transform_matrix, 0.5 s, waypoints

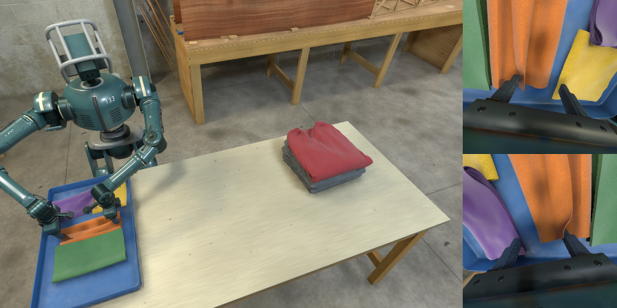R 457 -267 837, -21 0 -98, 98 0 -21, 80. L 456 -41 836, -20 0 -98, -98 0 20, 80. Base. Camera 1325 220 1938, -67 24 -70, 33 94 0
right matrix: 0.004 0.977 -0.211 0.457 1.000 -0.004 0.002 -0.267 0.001 -0.211 -0.977 0.837; gripper: 0.080
left matrix: -0.005 -0.979 -0.205 0.456 -1.000 0.004 0.002 -0.041 -0.001 0.205 -0.979 0.836; gripper: 0.080
base: 0.000 0.000 0.000

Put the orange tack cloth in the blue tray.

right matrix: 0.005 0.977 -0.211 0.446 1.000 -0.004 0.002 -0.268 0.001 -0.211 -0.977 0.843
left matrix: -0.005 -0.979 -0.204 0.443 -1.000 0.004 0.004 -0.041 -0.004 0.204 -0.979 0.842
